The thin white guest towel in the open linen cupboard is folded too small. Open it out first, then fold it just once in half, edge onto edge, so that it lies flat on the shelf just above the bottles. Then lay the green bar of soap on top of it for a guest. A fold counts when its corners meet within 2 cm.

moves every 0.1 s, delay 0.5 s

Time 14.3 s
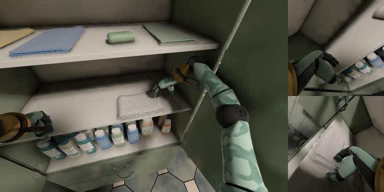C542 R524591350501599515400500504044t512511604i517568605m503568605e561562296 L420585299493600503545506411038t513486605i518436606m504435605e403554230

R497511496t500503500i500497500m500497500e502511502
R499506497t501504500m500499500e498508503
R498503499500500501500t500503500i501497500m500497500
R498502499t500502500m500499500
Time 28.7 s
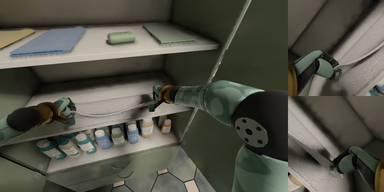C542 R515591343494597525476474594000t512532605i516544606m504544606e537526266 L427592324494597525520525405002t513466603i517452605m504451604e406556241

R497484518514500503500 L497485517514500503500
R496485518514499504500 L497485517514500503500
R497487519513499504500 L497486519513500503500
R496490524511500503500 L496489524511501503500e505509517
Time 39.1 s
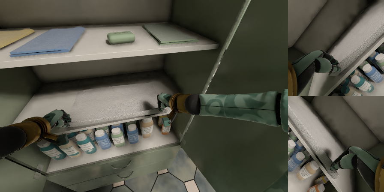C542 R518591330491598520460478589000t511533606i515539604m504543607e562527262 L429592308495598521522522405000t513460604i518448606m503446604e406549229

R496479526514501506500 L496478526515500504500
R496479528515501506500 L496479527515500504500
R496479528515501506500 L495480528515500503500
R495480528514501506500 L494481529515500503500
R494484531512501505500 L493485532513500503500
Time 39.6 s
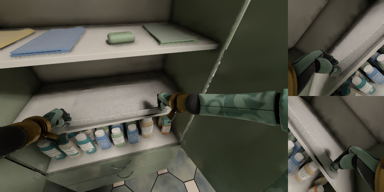C542 R517588333489596526462472588000t511534606i515539604m504543607e565529265 L428588312493596528521529407000t513459604i518448606m503446604e407548230

R493490535510502504500 L492489535510500502500
R492500538 L492500538506500501500
R491510539502501501500 L492510539
R491518536501501500500 L492518537
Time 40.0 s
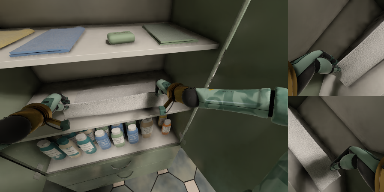C542 R514579346481587546466450580000t511533606i515539604m504543607e570536273 L425579325489587548519550415000t513459604i518448606m503446604e408547235

R492523533501501500500 L493523534
R493528529501502500500 L493527530
R494532526 L494531527
R494533525 L494533526
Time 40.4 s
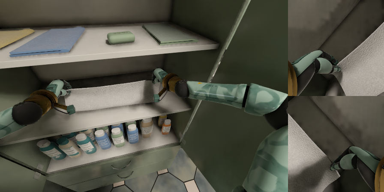C542 R511576363479580555471441575000t511533606i515539604m504543607e564543284 L421577342487580558518559422000t513459604i518448606m503446604e413549248

R494532522500501500500 L495532523
R496520512 L498520512
L500506501
R501501496
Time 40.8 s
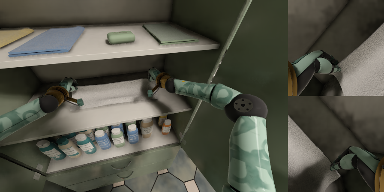C542 R508587378480580556473440575000t511533606i515539604m504543607e555554293 L418587357487580558518560422000t513459604i518448606m503446604e419557260

hold
L500502498500499501500
hold
L501500497
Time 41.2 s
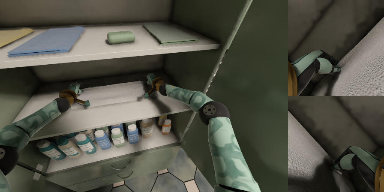C542 R506598386481580557474440576000t511534606i515539604m504544608e549563297 L417598366487580558518560422000t513459604i518448606m503446604e423565267

hold
R500500498t503516495i502494498m499493496 L500499498t501491497i499511497m500503500
R500499500t503510497i502498499m499496497 L500498500t500502499i499507498m500504500
R500498500t502495498i501509501m499506497 L500497500t500512500i499501499m500502501
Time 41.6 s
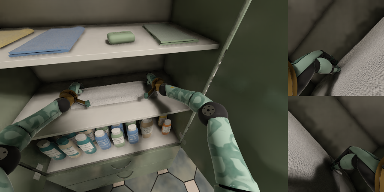C542 R506598386481580557474440576000t511534606i515539604m504544608e549563298 L416598366486580558518560422000t513459604i518448606m503446604e424565268

R500496500t502499499i500508502m501499498 L500496500t500510500i499504499m500505501
R500495499t502494498i501513501m501505498 L500496499t500516499i500496500m500497501
R500496499t502497499i501509500m501501498 L501496498t500508500i500498500m500499500
R500497499t501489499i500518499m501510498 L501497498t500509500i500492500m500492500
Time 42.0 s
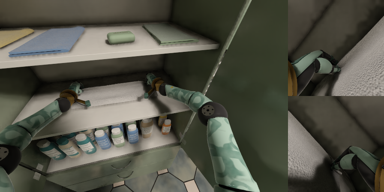C542 R505597386481580557474440576000t511534606i517538604m503545608e548563298 L416598367486580558518560422000t513460604i518448606m503447604e424565268

R500495497t500496500i500512499m500505498 L501496498t500502500i500497500m500497500
R502486492t499490501i500518498m500512499 L503486492t500506500i500493500m500492500e500494498
R504477485t499494501 L505475485500500500500t500502500i500497500m500497500
R505479476496500499500t500488500i499518498m501513499 L507478476496500498500t500510500i500490500m500491500
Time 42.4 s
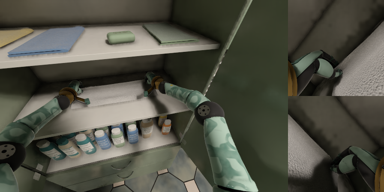C542 R505596388481580556473440576004t513531604i518546605m503549606e546562297 L416596368486580558518560422011t513473604i518449605m503449606e427564269

R506488470490501497500t500494500i499510500m501507499 L508487469490500497500t500503500i500498500m500498500
R507493469488502496500t500488500i499515499m501513499e462466475 L509493467488500497500t500510500i500491500m500491500
R508492470488502496500t500494500i499508501m500506500e458475474 L509495468487500497500t500502500i500498500m500498500
R509494470487502496500t500488500i499513500m500512499e461485477 L509495469487500497500t500510500i500490500m500490500
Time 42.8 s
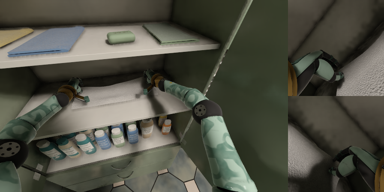C542 R505591387481580557473440576026t513523604i518562603m504560604e546556295 L416591367486580558518560422023t513479604i518443605m503442605e426559266

R508494471488502496500m500508500e469491480 L510494470487500498500t500511500i500489500m500489500
R505497481492502497500i499505500 L508496480491500499500
R503500492i499500501 L505499492
Ri499497502m501499501
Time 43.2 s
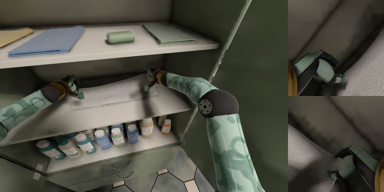C542 R507585376485588545472452583051t512512605i518577602m504575603e535541284 L419584356489588547520548415038t513486604i518435606m503435606e425547259

Ri499494502m501497501
Ri499493502m501496502
Ri499492501m501496501
R502500496i499493501m501497501 L501499496
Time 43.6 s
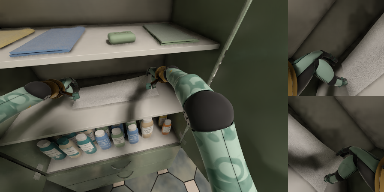C542 R510582367490594533472465590070t512503605i518587603m503584603e527537278 L422583346492594533521534409059t513496604i518424606m503424606e424543255

R502500495i500494500m501498500 L502499496
Ri500494500m500499500 L502500497
hold
hold
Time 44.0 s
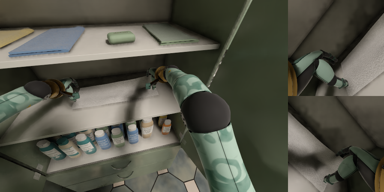C542 R510583366490594533472466590066t512502605i517582605m504580605e526537278 L422583346492594533521534408061t513498604i518424606m503423606e423543254

Ri499498500
L502500498
Ri499499500
Ri499500500
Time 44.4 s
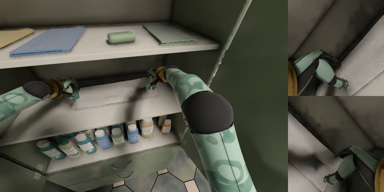C542 R510582366490594533472466590061t513502605i518576605m504576605e527537277 L422583345492594533521534408061t513498604i518424606m503423606e423543254

hold
Rm501501500
hold
Ri500501500
R501502503502500501500i500499500m501500500
R498504513506500502500t500505500i500496500m500498500
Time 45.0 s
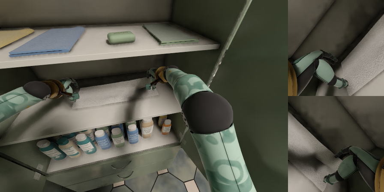C542 R510582366490594533472466590060t513502605i517575605m503576605e527537277 L422583345492594533521534408061t513498604i518424606m503423606e423543254

R496507521509499503500i500495500m500495500
R496510523510499503500i500495500m500495500
R496514521510500503500t500504500i500494500m500495500
R497515517510500503500t500504500m500495500e539529528
R500514515510500504500t500504500i500495500m500495500e535537526
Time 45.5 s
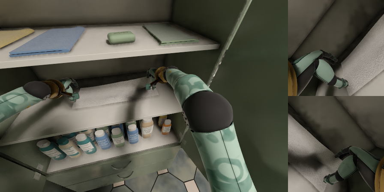C542 R509583369489592537473462588059t513503605i518575605m504576605e528538280 L422583345492594533521534408061t513498604i518424606m503423606e423543254

R500516515511500504500t500504500i500495500m500495500e525544523
R500519513510501503500t500504500i500497500
R501513507506501502500t500500499i499500500m500499500
R500505501t500501500i499499500
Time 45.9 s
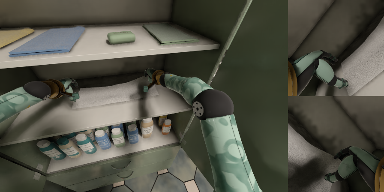C542 R506589379485586549473449582048t513508605i518568605m503569605e541547290 L422583345492594533521534408061t513498604i518424606m503423606e423543254

R499501499501499501500i499500500
R499500500t500497500i500504500m500504500
R500499501t500495500i500506500m500505500
R499499501m500505500
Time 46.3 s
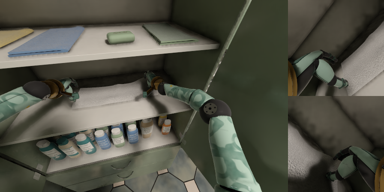C542 R506595386482578560477438575039t513513604i518564605m503565605e549561297 L422582345492594533521534408061t513498604i518424606m503423606e423543253

R500498501t500492500i500508500m500507500
R500498500
R500498500t500488500i500510499m501509499
R500498500t500490500m501506499
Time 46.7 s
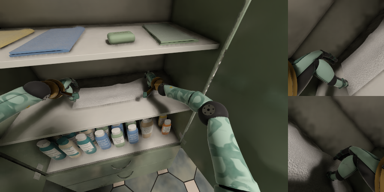C542 R505595387481578560477437574043t513512604i518567605m503568605e548562298 L422583345492594533521534408061t513498604i518424606m503423606e423543254

R500499500t500486499i500510499m501509499
R500497500t500488498i500503500m500503500
R501492498t500489499i500500501m500501501
R501485496t500491499
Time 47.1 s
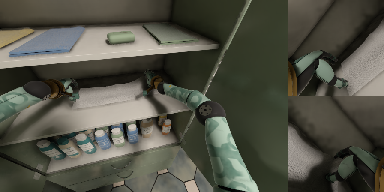C542 R505594388481578560477437574055t513507604i518574605m503575605e547562298 L422583345492594533521534408061t513498604i518424606m503423606e423543254

R502476493m500499500
R503472490t500504501i500499500
R503483491t500507501
R502495494t500507501
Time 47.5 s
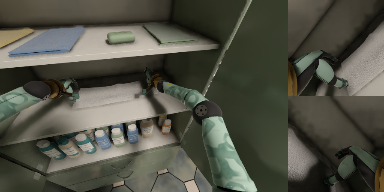C542 R504592389481578560477437574074t512495604i518582605m504581605e545561297 L422583345492594533521534408061t513498604i518424606m503423606e423543254

R502501497t500504500
Rt500502500
R504502498501500498500t500504500i500497500m500497500 L498501499501500501500t500497500i500503500m500503500
R513503500503500492500m500498500 L483501501505499504500t500495500i500502500m500501499
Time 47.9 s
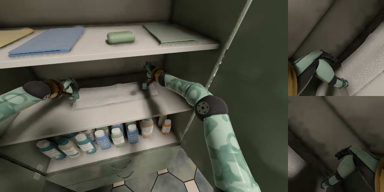C542 R505582387481578560477437574073t513494604i518580605m504580605e543553294 L422582345492594533521534408061t513498604i518424606m503423606e423543254

R522504502504499486500t500508501i500494501m500496501 L469501504509498506500t500496500i500503500m500504500
R526505503505498483500t500501500i500499500m500499500 L463503505510498508500t500496500i500501500m500501500
R526505504506498483500t500504500i500497500m500498500 L462503505510498509500t500492500i500505500m500503500
R527506505506499483500t500501500m500496500 L463503506511498509500t500497500i500501500m500501500
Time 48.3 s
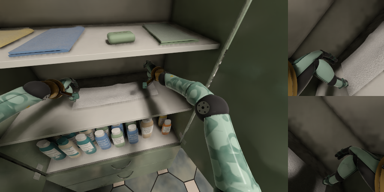C542 R505582387482578560476437574068t513499605i518579605m504580605e543553294 L422583345491594533521535409061t513497604i518424606m503424606e423543253

R526506504506499483500t500503500i500497500m500495500 L464503506511498509500t500502500i500501500m500501500
R526505504506499483500t500503500m500498500 L464503506510499509500
R526505504506498483500t500508500i500494500m500498500 L463502506510499509500
R526505504506498483500t500500499i500499500 L463502506510499510500
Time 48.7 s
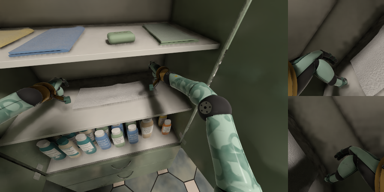C542 R516583390499575566459439568060t513503605i518575606m504577605e546555295 L406583349480587546519549415052t513492604i518427606m503427605e420547254

R524505504506499485500t500505500i500496500m500496500 L466502504509499509500
R515504501504500492500t500497500i500502500m500499500 L480502500
R506502497501500498500
L502499497501500501500
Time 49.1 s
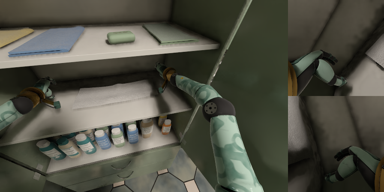C542 R528585394516567573442446562052t513508605i518572606m504573605e551558296 L388584353469575558513564424052t513493604i518428606m503428605e413558255

L503499497
hold
hold
hold
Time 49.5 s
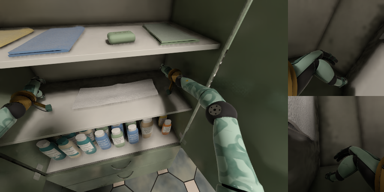C542 R534586396524560577434452558050t513508605i518571606m504571605e554561296 L378585355463568563508570429053t513493604i518428606m503428605e412567257

hold
R501501496 L503500497
hold
hold
R502501496500500499500m500499500
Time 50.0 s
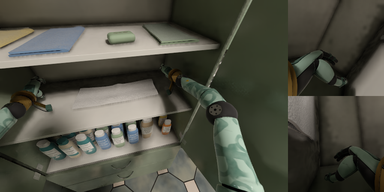C542 R534586396524560577434452558052t513507605i518572605m504571605e554561296 L378585355462567564508571430053t513493604i518428606m503428605e412567257

R502506495498497495500t500502500i500499500
R502510494496494491500t500506500i500496500m500498500
R503511492496494489500t500500499i500500499m499500500
R503512492497494489500t500505500i500497500m500497500
R503513492498493489500t500501500
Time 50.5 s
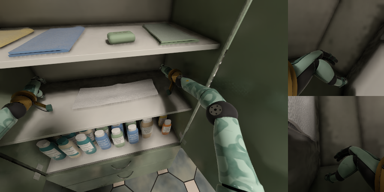C542 R534586396524560577434452558052t513507605i518572605m504571605e554561296 L379585355462567564508571430053t513493604i518428606m503428605e412567257

R503512492499494489500t500505500i500496500m500498500
R502507494499497493500t500499500i500499500
Rt500499500
hold
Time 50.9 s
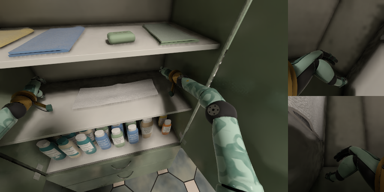C542 R535590395526560576424465554048t513510604i518570605m504570605e554561296 L379585355462567564508571430053t513493604i518428606m503428605e412567257

hold
hold
hold
hold
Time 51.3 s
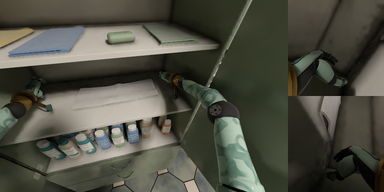C542 R535594393528558576416476549043t513512605i518567605m504568605e554561296 L379585355462567564508571430053t513493604i518428606m503428605e411567257

hold
R497491483498502500500t500497500i500503500m500502500 L521494492498496497500t500503500i500497500m500498500
R495484470495505500500m500503500 L539489485495491494500t500504500i500496500m500497500
R498483466494507500500t500495500i500505500m500505500 L545487479494490492500t500505500i500495500m500495500
R499486469494506500500t500497500i500503500m500503500 L544488477494491490500t500503500m500497500e507476494
R499491474494505499500t500494500i500505500m500505500 L543489477494492488500t500505500i500495500m500495500
R499494479494505499500t500497500i500503500m500503500 L542490477495493487500i500497500
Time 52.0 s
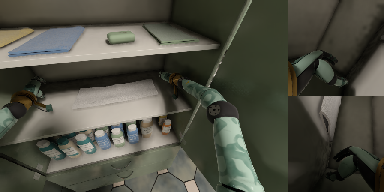C542 R534593391529559575417477551045t513511605i518568605m503568605e555557294 L382584354462569562511570429054t513494604i518428606m503427605e411564255

R500496481495504500500t500496500i500503500m500504500 L541489476495494487500t500506500i500495500m500494500
R500497482496503500500i500502500m500502500 L540488475496495486500t500503500m500497500
R502498483496503500500 L541487473497496485500t500505500i500495500m500495500
R502500484496502501500 L540487472497497485500
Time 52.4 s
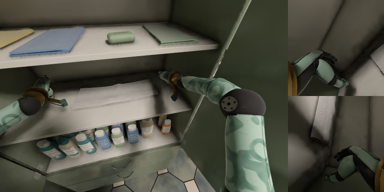C542 R533587378536565567422482559054t513506605i518573605m503573605e550541286 L401579345465579551531561427063t512499604i518422606m503423605e412552250

R502502485496502501500 L538487471497498485500
R503504486496502500500 L538487471497499484500
R504505485496502500500 L537486472497500484500
R504506485496501500500 L536485472498502484500
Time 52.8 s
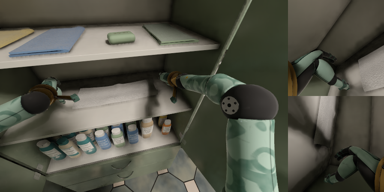C542 R533585371539569561425486565061t512503605i518576605m503576605e545535280 L419574334479587544548549427075t512504605i518416606m503417605e415544246

R505506484496501500500 L536483471498503485500
R506506481496502500500 L536482471498504485500e501497493
R507507478495503501500 L536481472497506485500
R507507476495503501500 L535479474497508486500
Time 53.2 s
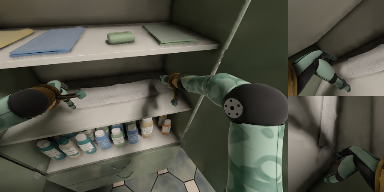C542 R534587365540573555427489567061t512502605i518576605m503576605e543532277 L435568322498591540559534427079t512507604i518415605m503415605e417539240

R508507471494504500500 L536476476497509488500e503497501
R508506467494504500500 L534476478497510490500e505498505
R506503477496503500500 L522484487498508493500
R503501491 L508493495
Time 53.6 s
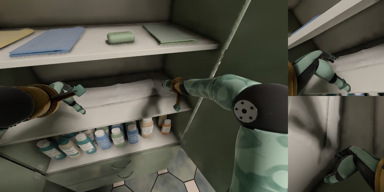C542 R536590357541576549429493570061t512502605i518576605m503576605e544529273 L451561309520591537561518423079t512507604i518415605m503415605e417537236

hold
L500500500
hold
L501500498500500500500
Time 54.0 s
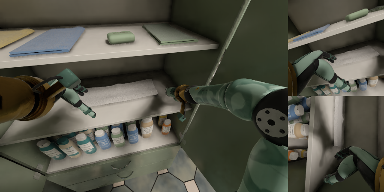C542 R539592345543580542432498574061t512502605i518576605m503576605e543526266 L465551301537588530552507415079t512507604i518415605m503415605e419535236

hold
R500499500 L500499499
L499500500
hold
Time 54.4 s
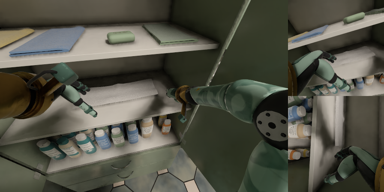C542 R539592345544580541433499574061t512502605i518576605m503576605e543526265 L465551301538588530552506415079t512507604i518415605m503415605e419535235

L500500499
hold
R500499498 L501498498
R500493498e499494503 L501493499e500493502
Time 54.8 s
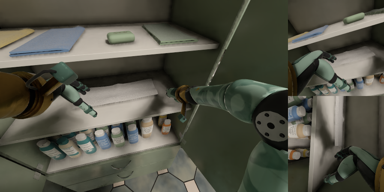C542 R539592345544580541433499574061t512502605i518576605m503576605e542526266 L465551301538588529552506415079t512507604i518415605m503415605e419535236

R501485499e499485504 L500485499e500484502
R501479499e497480503 L500478499e501479502
R500474499e492480500 L501474499e502478502
R500475499e493480500 L501476499e502479502
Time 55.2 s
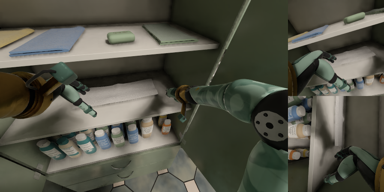C542 R539592345544580541433499574061t512502605i518576605m503576605e542526266 L465551301538588529552506415079t512507604i518415605m503415605e419535235

R500480499e498481503 L500480498e500481502
R501482499e500482504 L500482499e499481502
R501480499e499481503 L501480499e500480502
R500480499e499481503 L501480499e500480502
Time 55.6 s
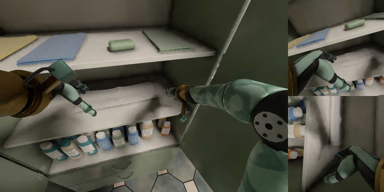C542 R539591345544580541433499574061t512502605i518576605m503576605e541525265 L465550301538588529552506415079t512507604i518415605m503415605e419535235

R500485498e504482506 L500485499e498482502
R501493498e505489506 L500493499e498489502
Re501497505
hold
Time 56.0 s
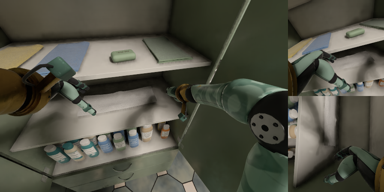C542 R539590345544580541433499574061t512502605i518576605m503576605e540525265 L465549301538588529552506415079t512507604i518415605m503415605e420535236

hold
hold
L510485502503501496500
L518471508506502491500
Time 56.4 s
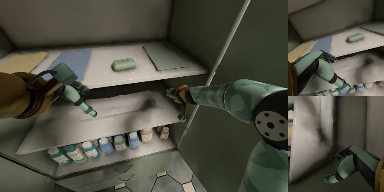C542 R539592345544580541433499574061t512502605i518576605m503576605e543526266 L465551301538588530552506415079t512507604i518415605m503415605e419536236

L518471518507504489500
L515476527506506488500
L511484535504506488500
L509492540503506488500
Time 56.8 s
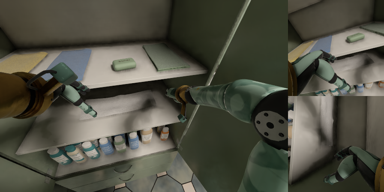C542 R539592345544580541433499574061t512502605i518576605m503576605e543526266 L467548302540586531551506414079t512507604i518415605m503415605e420535236

L511496540504506487500
L513498539504506487500
L516499538504506488500
L517500534504504488500
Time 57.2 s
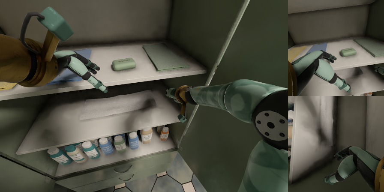C542 R539592345544580541433499574061t512502605i518576605m503576605e542526266 L473538314557575533546504411079t512507604i518415605m503415605e424534244

L511500520503502492500
hold
hold
hold
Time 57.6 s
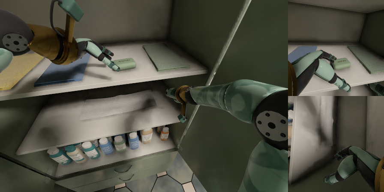C542 R539592345544580541433499574061t512502605i518576605m503576605e543526265 L480536331573562529537500407079t512507604i518415605m503415605e431539256

hold
hold
L499501500
L499501500
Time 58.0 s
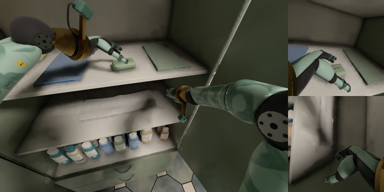C542 R539592345544580541433499574061t512502605i518576605m503576605e542525265 L483536336578556529535500406079t512507604i518415605m503415605e433541259

hold
hold
hold
L497514510t500498501i500499500
